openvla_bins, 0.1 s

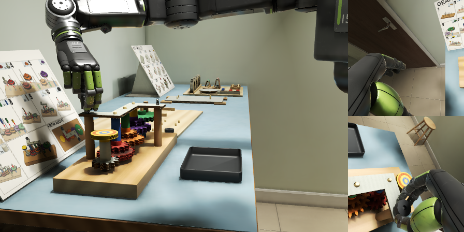R -188 -27 788, 0 98 20, 55 17 -82, 22, tips 14 28 124, 24 65 125, 6 65 125, -10 43 56, -22 42 51. L 32 -280 542, 0 98 20, 93 -8 35, 96, tips 15 12 123, 21 -106 124, 4 -106 125, -13 -107 122, -28 -104 102. Base. Camera 1108, 0 -98 -20

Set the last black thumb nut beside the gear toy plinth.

128 128 128 128 128 128 18 128 128 128 128 128 128 128 128 128 128 128 128 128 128 128 128 128 128 128 128 128 255 128 128 128 128 128 128 128 128 128 128 128 128 128 128 128 128 128 128
